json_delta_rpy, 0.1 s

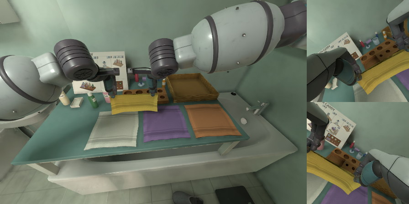R 694 -49 198, 9 0 -100, 100 -1 9, 0, tips 22 46 154, 29 64 155, 7 61 154. L 695 148 200, 9 0 -100, -100 1 -9, 0, tips 21 -46 153, 28 -65 155, 6 -64 154. Base. Head -6 41. Camera 240 -8 526, 75 -7 -66, -10 -100 0

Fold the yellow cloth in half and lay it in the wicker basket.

{"base": {"forward": -0.3, "left": -3.6, "turn_left": -0.1}}
